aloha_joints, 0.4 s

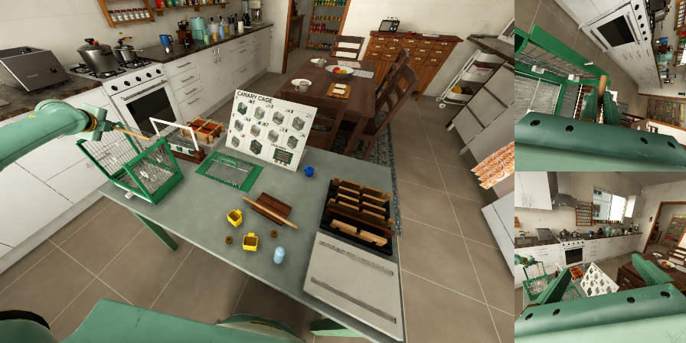R joints 94 56 -32 121 -126 75 -7, 467 -188 681, 81 59 -7, 58 -75 32, 110. L joints 70 71 -67 64 69 -41 -75, 607 671 257, 72 35 -60, 68 -18 71, 11. Torso joints 358. Base. Head 10 47. Camera 138 14 615, 68 12 -73, 17 -98 0
[1.214, 1.234, -1.161, 1.113, 1.201, -0.717, -1.310, 0.10, 1.641, 0.979, -0.562, 2.116, -2.191, 1.309, -0.118, 1.00, 0.358, 0.000, 0.000, 0.000, 0.176, 0.815]

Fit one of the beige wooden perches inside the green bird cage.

[1.133, 1.186, -1.178, 1.049, 1.091, -0.590, -1.282, 0.00, 1.641, 0.979, -0.562, 2.117, -2.191, 1.310, -0.117, 1.00, 0.358, 0.000, 0.000, 0.000, 0.176, 0.815]
